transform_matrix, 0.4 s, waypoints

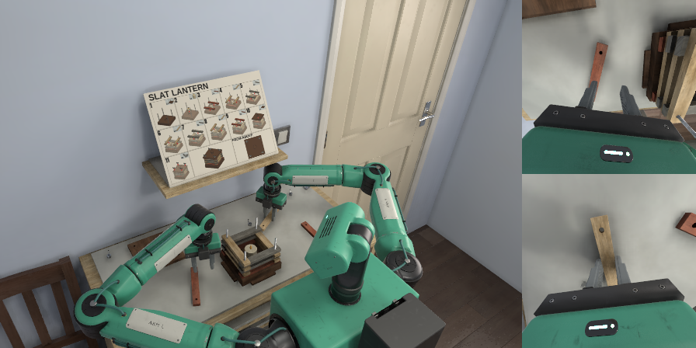R 632 -178 37, 2 0 -100, -86 -51 -1, 23. L 484 186 94, 0 -1 -100, -30 -95 1, 44. Base. Camera -385 572 1139, 67 -46 -58, -54 -84 4
right matrix: 0.509 -0.861 0.016 0.632 -0.861 -0.509 -0.004 -0.178 0.012 -0.011 -1.000 0.037; gripper: 0.023
left matrix: 0.955 -0.297 -0.002 0.484 -0.297 -0.955 -0.011 0.186 0.002 0.011 -1.000 0.094; gripper: 0.044
base: 0.000 0.000 0.000

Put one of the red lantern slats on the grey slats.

right matrix: 0.834 -0.551 0.017 0.545 -0.551 -0.834 0.003 -0.145 0.013 -0.012 -1.000 0.066; gripper: 0.000
left matrix: 0.927 -0.376 -0.004 0.483 -0.376 -0.927 -0.004 0.219 -0.002 0.005 -1.000 0.049
base: 0.000 0.000 0.001
